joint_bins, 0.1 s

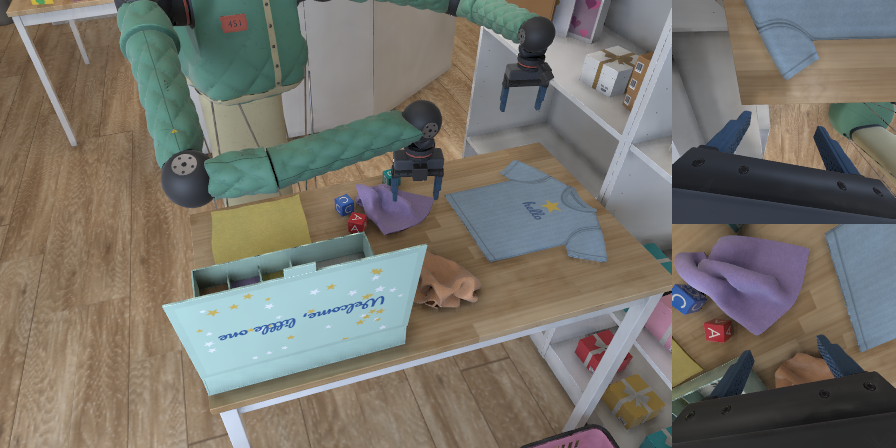R joints 71 8 -83 96 -109 95 -71, 665 215 131, 0 0 -100, 40 92 0, 88. L joints -28 67 31 119 72 -101 -8, 497 656 162, -1 0 -100, -40 -92 0, 88. Torso joints 756. Base. Camera 1492 -335 962, -67 28 -68, 42 91 -4

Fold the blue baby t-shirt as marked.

127 123 128 125 126 129 143 190 128 131 124 127 129 133 117 192 128 128 128 128
